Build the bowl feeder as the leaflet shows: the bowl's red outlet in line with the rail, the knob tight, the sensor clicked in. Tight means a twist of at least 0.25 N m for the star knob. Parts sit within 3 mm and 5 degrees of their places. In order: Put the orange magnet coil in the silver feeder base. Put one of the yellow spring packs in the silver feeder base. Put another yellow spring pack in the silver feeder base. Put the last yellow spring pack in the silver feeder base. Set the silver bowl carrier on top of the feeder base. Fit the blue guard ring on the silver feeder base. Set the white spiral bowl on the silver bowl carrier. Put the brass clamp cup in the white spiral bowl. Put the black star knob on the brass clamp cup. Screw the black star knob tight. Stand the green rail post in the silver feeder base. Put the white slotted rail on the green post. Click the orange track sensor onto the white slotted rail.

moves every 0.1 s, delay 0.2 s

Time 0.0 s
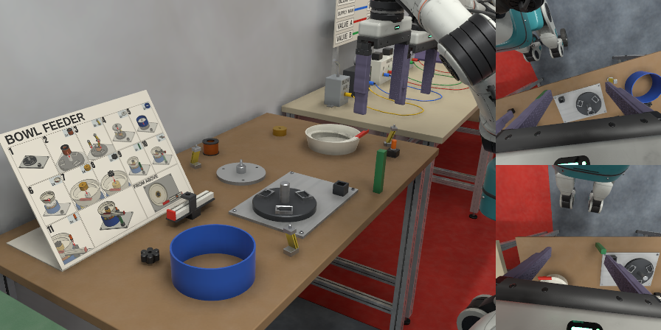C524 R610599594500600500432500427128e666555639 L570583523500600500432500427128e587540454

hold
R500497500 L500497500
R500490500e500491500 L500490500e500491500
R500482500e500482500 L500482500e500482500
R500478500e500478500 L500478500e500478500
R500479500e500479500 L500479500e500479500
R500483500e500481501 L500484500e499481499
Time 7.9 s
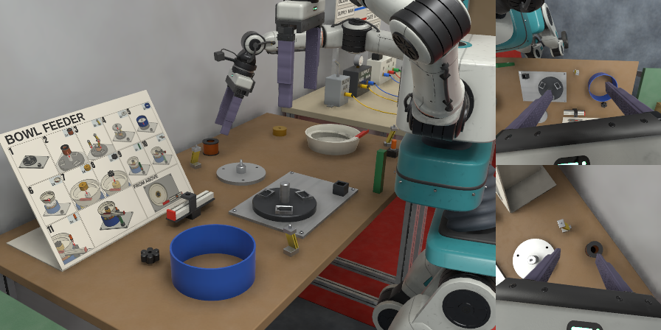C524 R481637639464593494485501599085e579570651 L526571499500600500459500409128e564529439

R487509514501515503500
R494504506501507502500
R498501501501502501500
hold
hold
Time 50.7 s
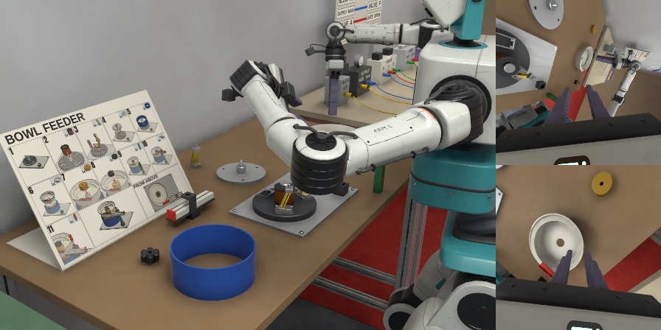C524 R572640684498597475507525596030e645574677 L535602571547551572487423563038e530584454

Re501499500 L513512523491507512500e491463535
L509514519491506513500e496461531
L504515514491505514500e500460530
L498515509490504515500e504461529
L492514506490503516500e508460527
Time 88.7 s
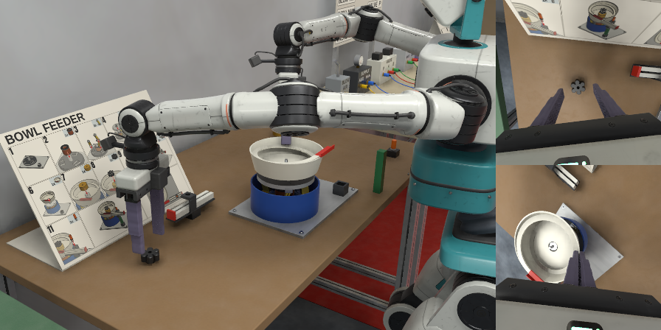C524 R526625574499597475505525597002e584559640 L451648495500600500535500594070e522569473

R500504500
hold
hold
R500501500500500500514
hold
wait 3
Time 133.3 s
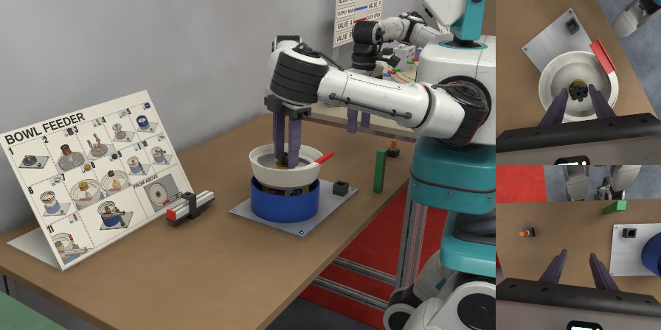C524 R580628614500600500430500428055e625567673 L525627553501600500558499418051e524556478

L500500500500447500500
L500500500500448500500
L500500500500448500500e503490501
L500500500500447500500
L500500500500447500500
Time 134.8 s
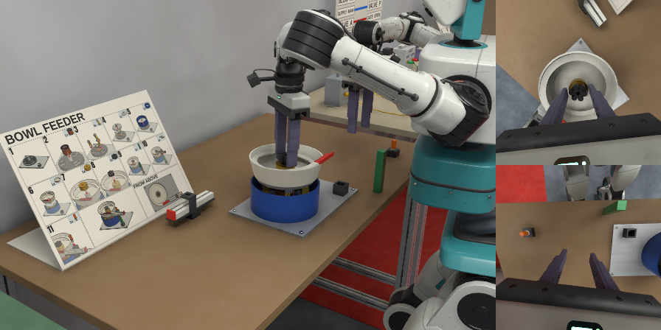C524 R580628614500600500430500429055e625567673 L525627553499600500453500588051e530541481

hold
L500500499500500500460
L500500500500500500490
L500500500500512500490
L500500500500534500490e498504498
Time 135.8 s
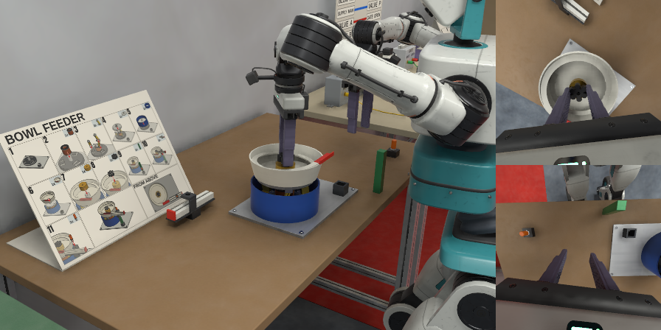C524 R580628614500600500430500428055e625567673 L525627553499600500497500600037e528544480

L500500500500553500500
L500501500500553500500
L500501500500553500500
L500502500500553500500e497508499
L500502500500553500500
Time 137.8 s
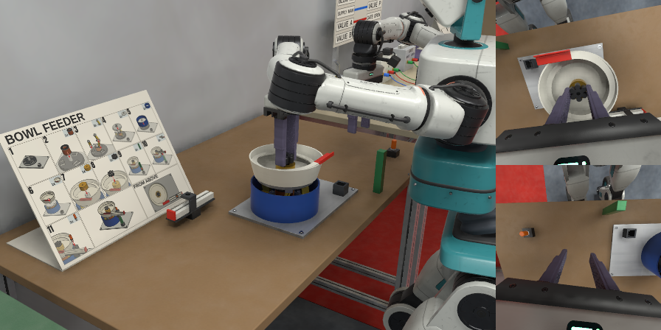C524 R580628614500600500430500428055e625567673 L525627553500600500441500419037e523561478

hold
L501507500500520500500e500500500
L500507500500537500500
L500507500500527500500
L500507500500510500500
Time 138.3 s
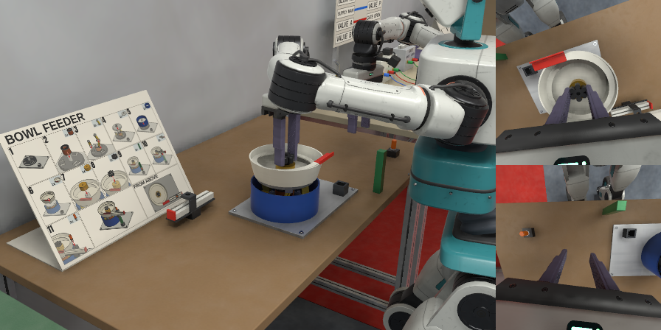C524 R580628614500600500430500428055e625567673 L525627553500600499426500433037e523560478

hold
hold
R501498493499499499500 L501507499499501500519
R504496484497498497500e491493496 L501505499
R507492473496497496500 L501497499
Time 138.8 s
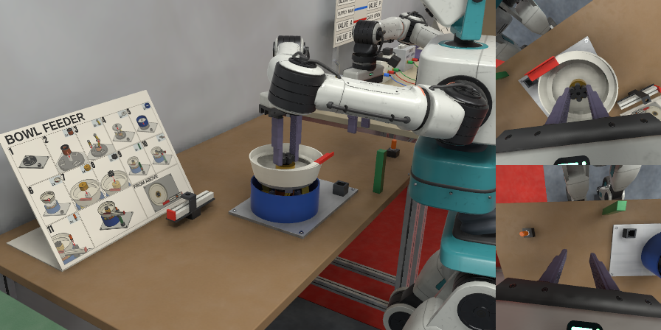C524 R580628613500600500430500428055e625567673 L525627553500600499417500445037e523561478

R510490463495496494500 L500487499500500500525
R512491456494495493500 L497475500500493500500
R513494453493495493500 L493472500500485500500
R513499455493495493500 L491481499500476500500
R512503460494496493500 L488491498500469500500
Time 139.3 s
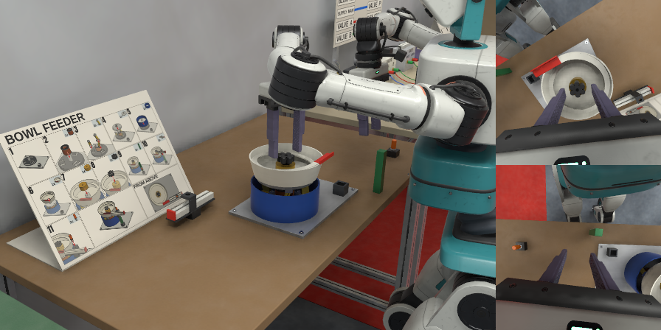C524 R585624595510599492436501423055e614564668 L524620553500600499421500439062e523559478

R509505470495497495500 L486495497500467500500e502493498
R506504481497498496500 L486496498500467500500e503491498
R503502491498499498500 L487496498500466500500e502494499
L487496498500466500500
L487496498500467500500
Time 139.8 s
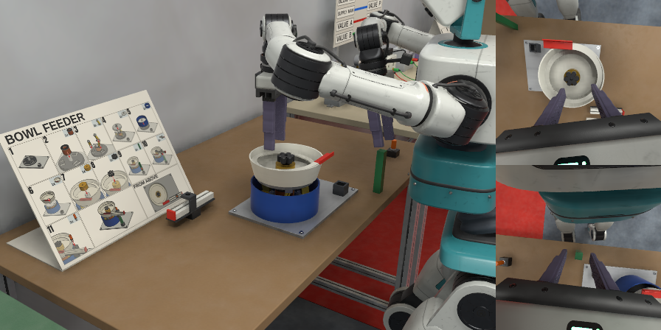C524 R590625579521597485440501420055e600565660 L518616552501600500462500408062e525554477

L487496498500467500500
L487496497500467500500
L487496497500467501500
L486496498500466501500e503492500
L486496498500466500500
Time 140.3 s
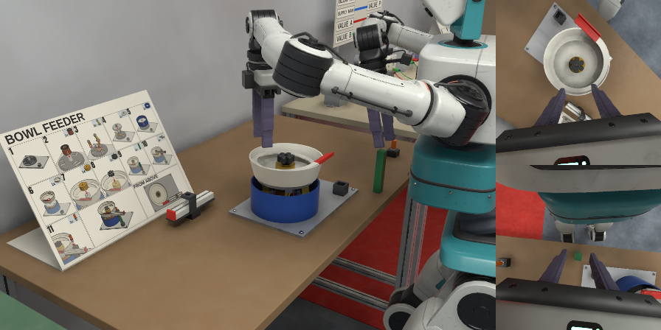C524 R590625578521597485441500420055e600565660 L510613550501600500531500405062e525553477

L487496498500467500500
L487497498500467500500
L487497498500467500500
L487498497500467500500
L486499497499466501500
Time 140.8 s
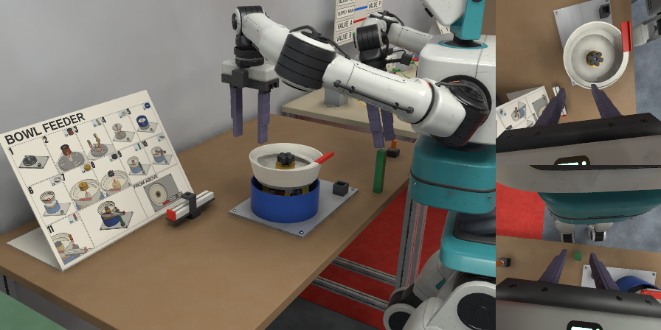C524 R590625578521597485441500420055e600565660 L503611549501600501582499443062e526550478

L486499498500466501500
L487500498500467500500e502495503
L487500497500467500500
L487501498500467501500
L487503498500467500500
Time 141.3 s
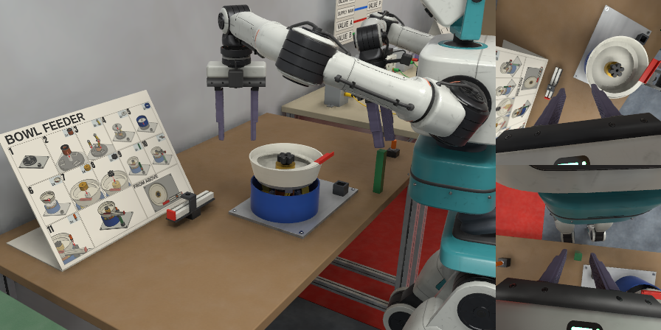C524 R590625578521597485441500420055e600565660 L496611548501600500600499503062e527548479

L486506498500467500500
L486509498500466500500
L487511498500466500500
L487513498500467501500
L487514497499467501500e499500505
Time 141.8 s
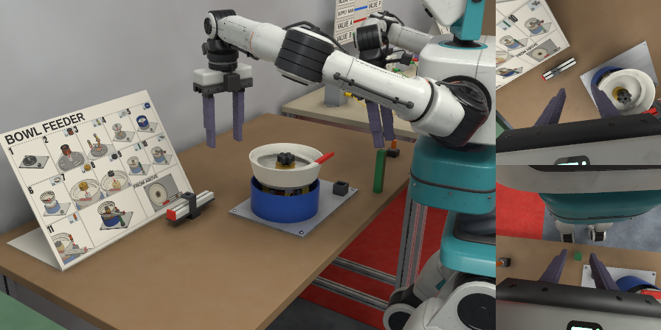C524 R590625578521597485441500420055e600565660 L488614546501600500578499563062e526548481

L487515497500467500500
L487516498500467500500
L486517498500466500500
L486516498500466501500
L487515497500467501500
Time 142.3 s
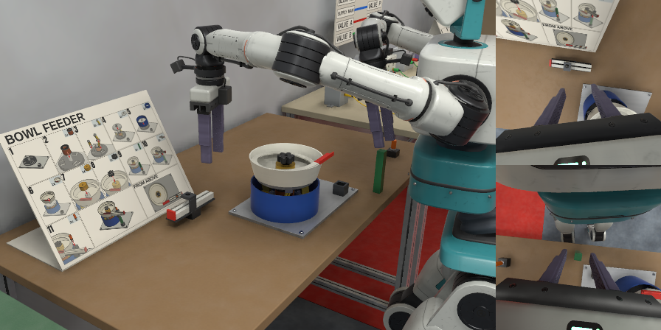C524 R590625578521597485441500420055e600565660 L481622545501600500525500597062e525550484

L487515497500467500500
L486515498500467500500
L487516498500467500500
L487516498500467500500
L487516498500467500500e499505510
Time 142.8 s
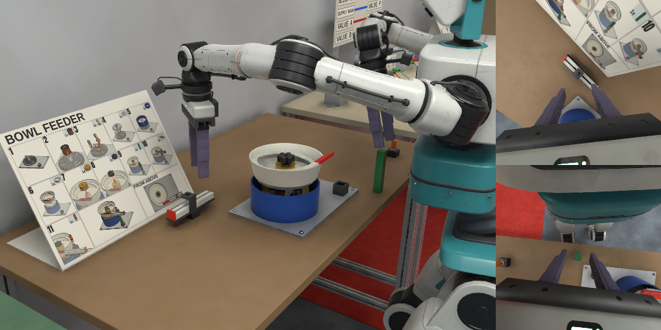C524 R590625578521597485441500420055e600565660 L473630544500600500462500593062e524554488

L488514498500470501500e498505510
L491510498500477501500
L494507499500484500500
L497503499500492500500
hold
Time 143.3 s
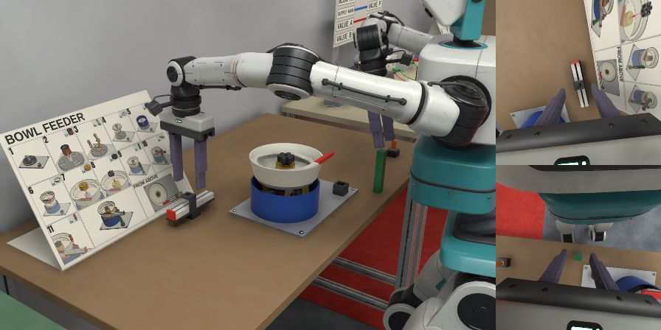C524 R590625578521597485441500420055e600565660 L468638543500600500420500560062e523558492

hold
L500500500
R500502500
R500510499e500501501
R500518499
R500524500
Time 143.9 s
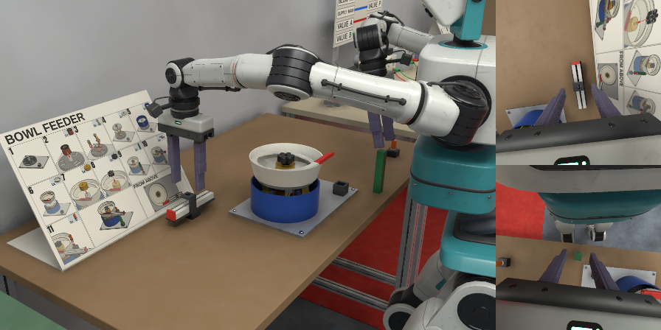C524 R590625578521597485441500420055e600565660 L467638543500600500418500557062e522559493

R500526500
R500523500
R500519500
R500511500
hold
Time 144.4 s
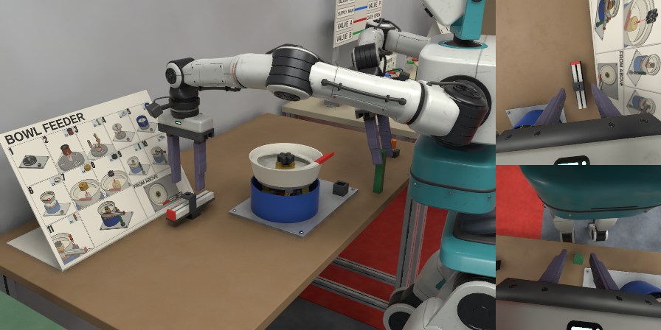C524 R590637578521596485441500420055e599571660 L467638543500600500418500557062e522559493

hold
R500500500500500501460
R500500500500500500460
R500499500500500500460
hold
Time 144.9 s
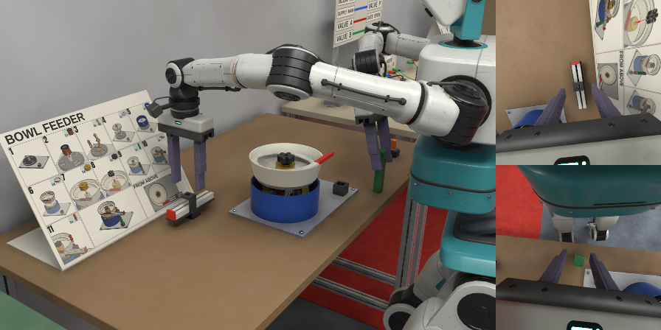C524 R590640578521597484441500420055e599573660 L467638543500600500418500557062e522559493

R500500500
R500500500500500500460
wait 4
R500499500
R500490500
R500480500
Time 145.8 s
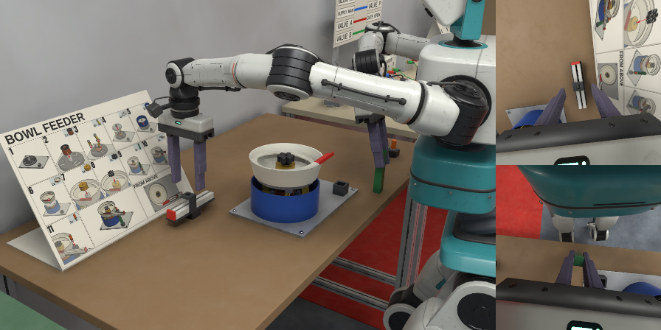C524 R590640578521597485441500420019e599573660 L467638543500600500418500557062e522559493

R500477500
R500479500
R500487500
hold
hold
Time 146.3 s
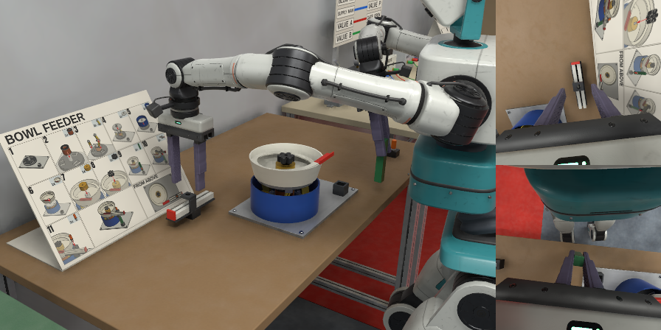C524 R590631578520597485441500420019e599568660 L467638543500600500418500557062e522559493

hold
R492497499
R483493498
R473488497500499500500e490492490
R464486496500498500500e486491486
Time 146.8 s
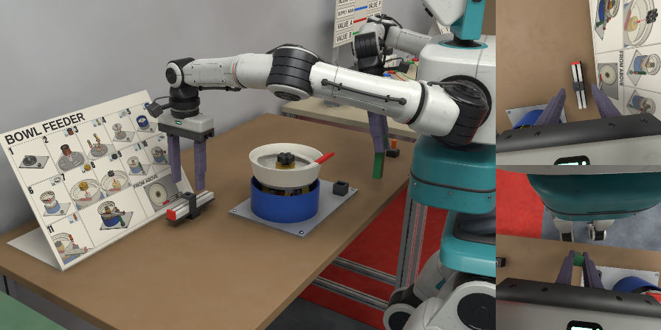C524 R588629578521597484441500420019e599568660 L467638543500600500418500557062e522559493

R460490496e484495484
R460497496500499501500
R470503498500499501500
R481506499500499501500
R491504499 L500500500
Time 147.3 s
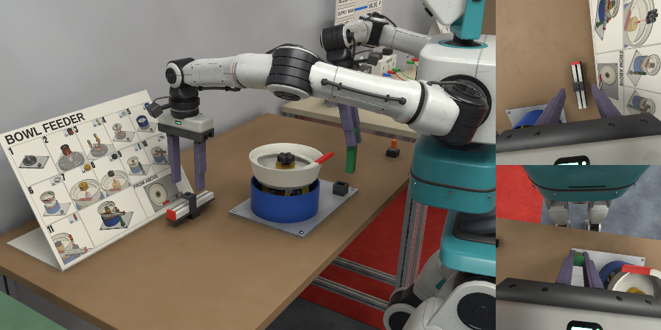C524 R569625576522596485443500418019e591565652 L467638543500600500418500557062e522559493

hold
R500500500
hold
R500500499
R499503494
R497507489
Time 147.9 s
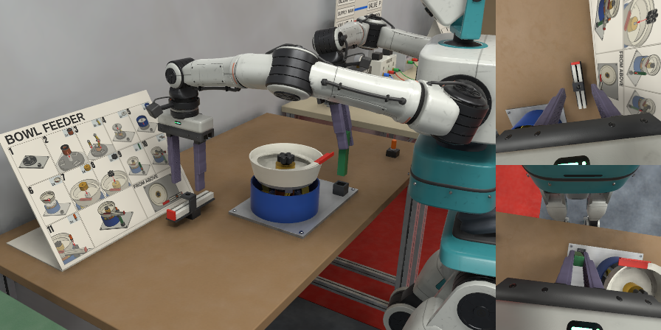C524 R565626575521597485443500418019e589566650 L467638543500600500418500557062e522559493

R497509491
R499510495
R500510499
R500510500
R500513500
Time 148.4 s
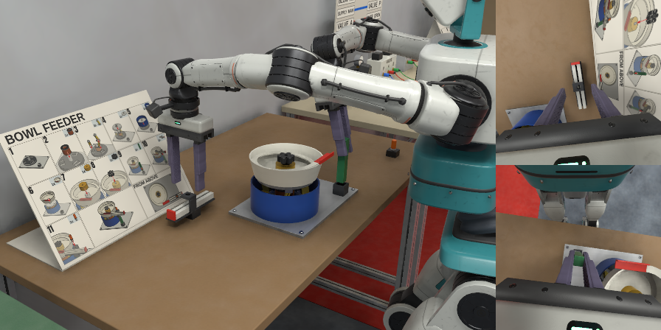C524 R564630572521597485443500418019e587568647 L467638542500600500418500557062e522559493

R500516500
R500513500
R500509500
hold
hold
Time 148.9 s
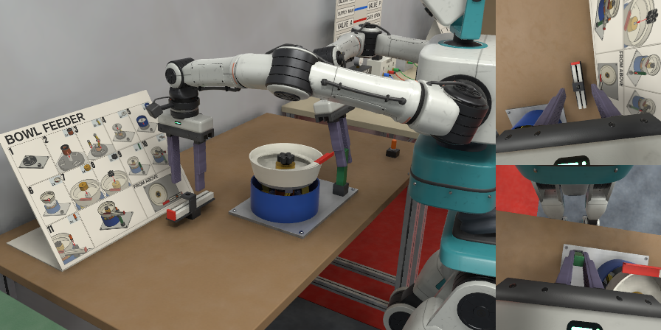C524 R564637572521597485443500418019e586572647 L467638543500600500418500557062e522559493

hold
R500502500500500500520
hold
hold
hold
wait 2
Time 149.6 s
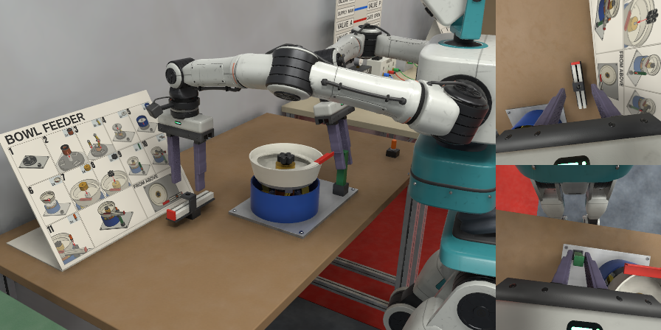C524 R564638572521597485443500418038e586573647 L467638543500600500418500557062e522559493

R500495500
R500487500
R500476501
R500466501e502480499
R505464508500502500506e508478505
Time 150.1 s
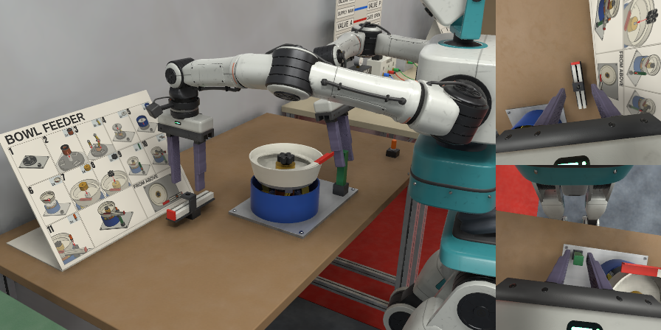C524 R564635572521597485443500418039e586572647 L467638543500600500418500557062e522559493

R514470520501504500500
R523482531500505499500
R528497538500505499500
R529509541500506499500
R529513541500507499500
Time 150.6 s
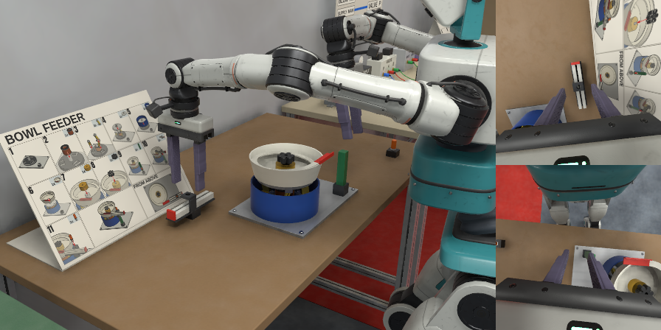C524 R571620582520597484438500421045e594563655 L467638543500600500418500557062e522559493

R530514541500507499500e551509530
R530514541500506499500
R529514541501506500500
R529514541501506500500
R529514541500506499500
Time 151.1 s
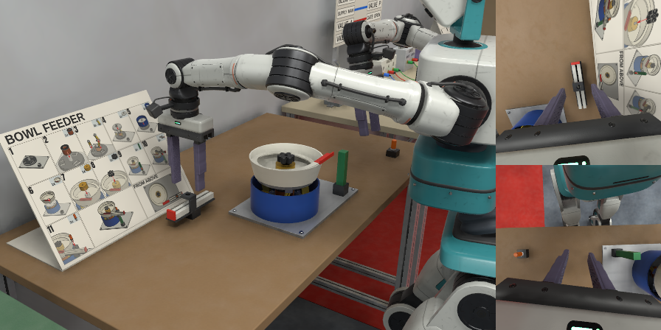C524 R587627605518597481429499430045e621569672 L467638543500600500418500557062e522559493

R529514542500507499500
R530514541501507499500
R529513541501506499500
R528513540501506499500
R526513537501506500500
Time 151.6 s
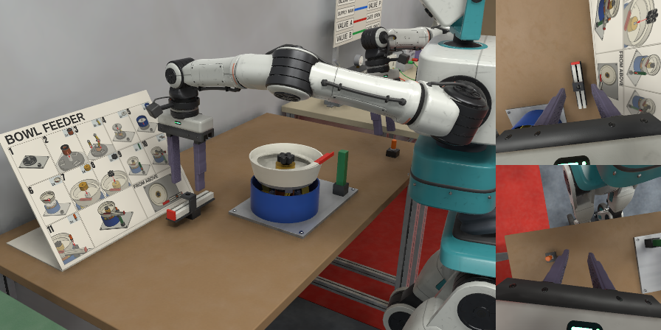C524 R604635627515596479421499439045e656576677 L467638543500600500418500557062e522559493

R521510531501505500500
R515507522501503499500
R509504512501502499500
hold
R500500501500500500500
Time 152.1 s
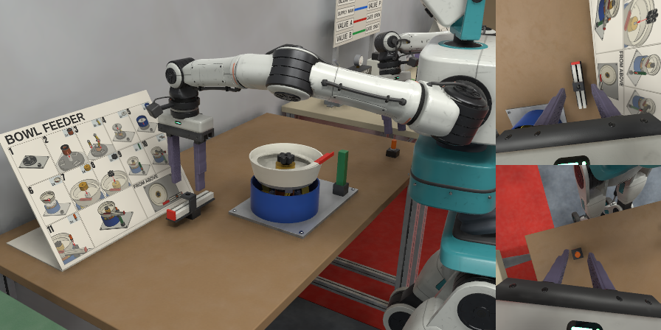C524 R615640644514597478415500447045e679577671 L467638543500600500418500557062e522559493

hold
hold
L500509500
L500519500
L500526500499500500500
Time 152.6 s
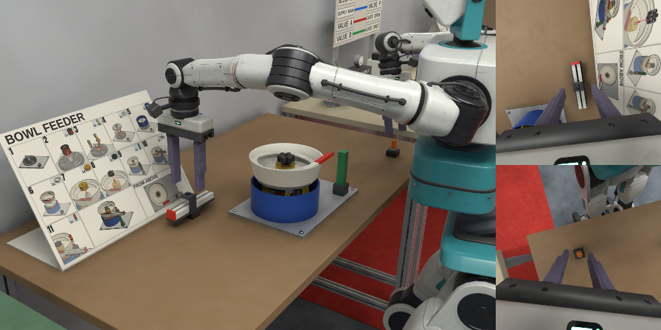C524 R615640644514597478415500447045e680577670 L467638543500600500418500557062e522559493

L500526500
L500523500
L500519500
L500511500
hold
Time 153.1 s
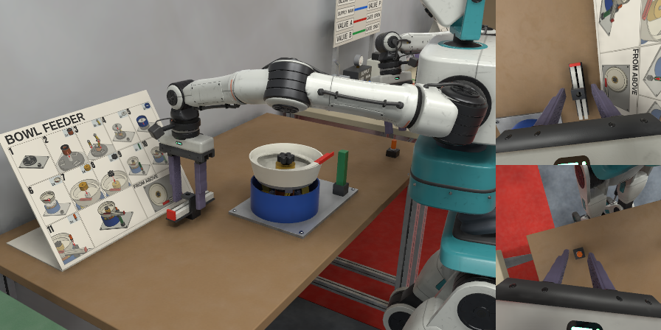C524 R615640644514597478415500447045e680577670 L467652542500600499418501557062e521565494

hold
L500500500500500500460
L500500500500500500460
L500500500500500500460
hold
L500500500500500500460
hold
